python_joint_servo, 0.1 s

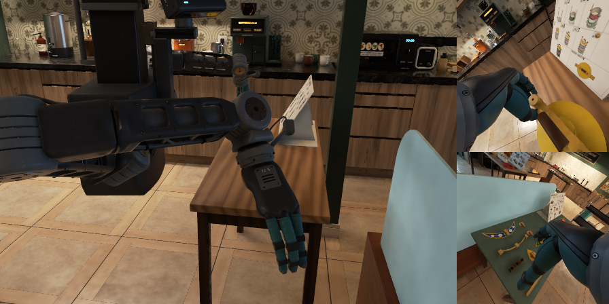R joints 30 118 -15 138 -97 90 -65, 362 -445 1053, 14 5 -99, 26 -96 -1, 96, tips 15 -12 123, 21 106 124, 4 106 125, -13 107 122. L joints 48 111 -55 97 67 -73 78, 351 755 974, 0 0 -100, -15 -99 0, 33, tips 15 -23 124, 24 -72 126, 6 -71 125, -10 -40 66. Torso joints 414. Base. Camera 262 -990 1438, 1 93 -38, 100 -1 0
right.servo_j([0.530, 2.066, -0.263, 2.407, -1.693, 1.575, -1.142])
right.gripper.move(0.096)
right.move_thumb(0.015, -0.012, 0.123)
right.move_index(0.021, 0.106, 0.124)
right.move_middle(0.004, 0.106, 0.125)
right.move_ring(-0.013, 0.107, 0.122)
left.servo_j([0.837, 1.939, -0.961, 1.689, 1.171, -1.283, 1.367])
left.gripper.move(0.033)
left.move_thumb(0.015, -0.023, 0.124)
left.move_index(0.024, -0.072, 0.126)
left.move_middle(0.006, -0.071, 0.125)
left.move_ring(-0.010, -0.040, 0.066)
torso.move(0.414)
base.move(0.000, 0.000, 0.000)

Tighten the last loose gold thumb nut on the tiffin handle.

right.servo_j([0.531, 2.066, -0.264, 2.406, -1.693, 1.575, -1.143])
left.servo_j([0.837, 1.937, -0.961, 1.685, 1.172, -1.280, 1.364])
left.gripper.move(0.029)
left.move_thumb(0.015, -0.029, 0.124)
left.move_index(0.024, -0.069, 0.125)
left.move_middle(0.007, -0.071, 0.125)
